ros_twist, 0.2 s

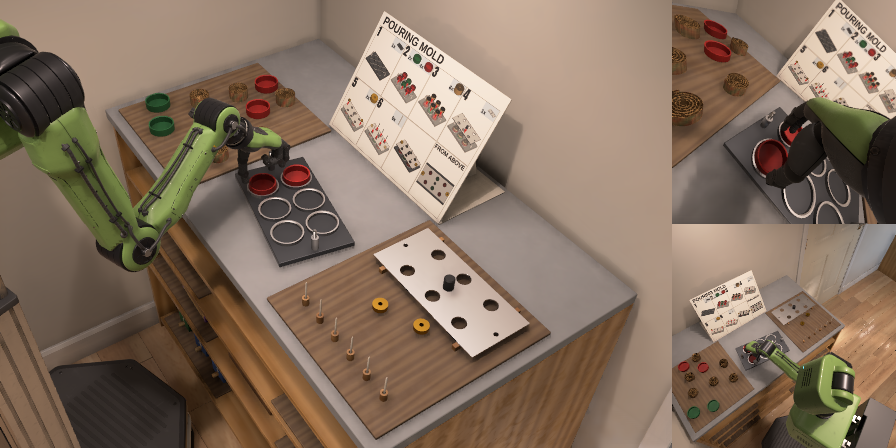R 495 -202 66, 0 0 -100, 99 -17 0, 74, tips 15 4 124, 24 90 125, 6 96 125, -10 41 65. Base. Camera -409 -1094 1120, 57 44 -69, 61 -79 1

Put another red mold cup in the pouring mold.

twist: {linear: {x: 0.020, y: 0.089, z: 0.148}, angular: {x: -0.02, y: 0.03, z: 0.30}}
gripper: {position: 0.075}
thumb: {thumb_x: 0.000, thumb_y: 0.000, thumb_z: 0.000}
index: {index_x: 0.000, index_y: 0.000, index_z: 0.000}
middle: {middle_x: 0.003, middle_y: -0.027, middle_z: 0.000}
ring: {ring_x: 0.000, ring_y: 0.000, ring_z: 0.000}
cmd_vel: {linear: {x: 0.000, y: 0.000}, angular: {z: 0.00}}
